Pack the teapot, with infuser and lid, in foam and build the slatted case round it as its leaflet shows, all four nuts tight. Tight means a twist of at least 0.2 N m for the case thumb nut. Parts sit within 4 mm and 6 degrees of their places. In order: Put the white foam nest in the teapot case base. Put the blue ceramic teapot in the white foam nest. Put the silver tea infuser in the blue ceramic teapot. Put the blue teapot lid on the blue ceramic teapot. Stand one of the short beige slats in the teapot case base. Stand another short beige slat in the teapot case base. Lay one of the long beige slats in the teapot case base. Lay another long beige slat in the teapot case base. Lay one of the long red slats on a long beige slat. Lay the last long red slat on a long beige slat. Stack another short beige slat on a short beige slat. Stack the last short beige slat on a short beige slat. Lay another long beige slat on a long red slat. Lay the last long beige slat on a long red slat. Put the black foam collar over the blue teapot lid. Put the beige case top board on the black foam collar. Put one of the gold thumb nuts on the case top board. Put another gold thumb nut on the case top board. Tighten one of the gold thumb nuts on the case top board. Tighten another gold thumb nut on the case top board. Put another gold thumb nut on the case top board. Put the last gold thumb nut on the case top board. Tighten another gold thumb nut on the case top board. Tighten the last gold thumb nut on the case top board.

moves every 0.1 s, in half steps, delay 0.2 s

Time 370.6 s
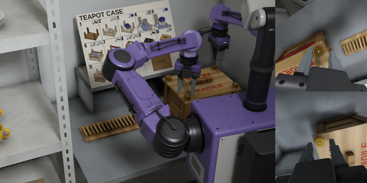C533 R591732673499600501535501406040e625665597 L551731614500600500403500526040e489673557

R525430449 L443432451
R517452463 L458452463
R511474479
L489488490
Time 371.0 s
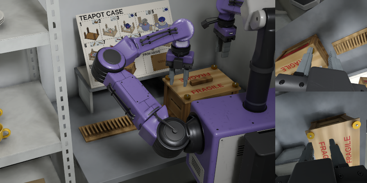C533 R595719665499600501535502406040e628653589 L542719606501600501403500526040e482668547

R503498498
hold
hold
hold
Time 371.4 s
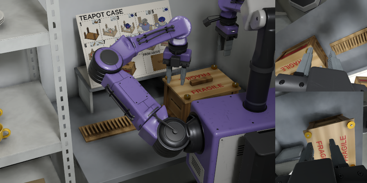C533 R595718664499600501535501406040e629652588 L541718605500600500403500526040e481667546

hold
hold
hold
hold
hold
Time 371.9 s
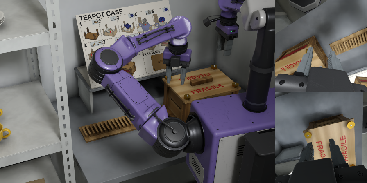C533 R595718664499600501535501406040e629652588 L541718604500600500403500526040e482667546

hold
hold
hold
hold
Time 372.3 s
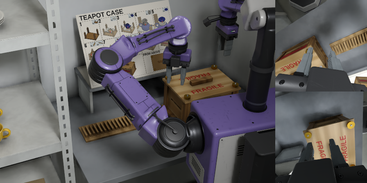C533 R595718664499600501535501406040e629652588 L541718604500600500403500526040e482667546

done
